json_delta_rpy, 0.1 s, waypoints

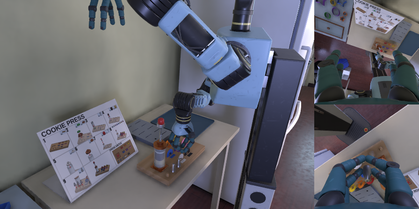R 215 51 157, 0 -1 -100, 78 62 -1, 0, tips 19 -9 128, 19 4 127, -19 17 131, -19 -16 131. L 449 196 665, 0 0 -100, 0 -100 0, 112, tips 19 66 131, 19 -66 131, -19 -66 131, -19 66 131. Base. Camera 70 902 745, 26 -87 -41, -95 -30 2

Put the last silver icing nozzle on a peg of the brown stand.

{"right": {"position": {"x": 16.7, "y": 47.1, "z": -30.0}, "rotation": {"roll": 0.9, "pitch": -0.2, "yaw": -0.9}, "thumb": {"thumb_x": 0.5, "thumb_y": 2.9, "thumb_z": -1.1}, "index": {"index_x": 0.0, "index_y": -3.9, "index_z": -1.8}, "middle": {"middle_x": 0.0, "middle_y": -15.6, "middle_z": -5.9}, "ring": {"ring_x": 0.0, "ring_y": 16.9, "ring_z": -7.1}}, "left": {"rotation": {"roll": 0.0, "pitch": -0.1, "yaw": 0.0}}}
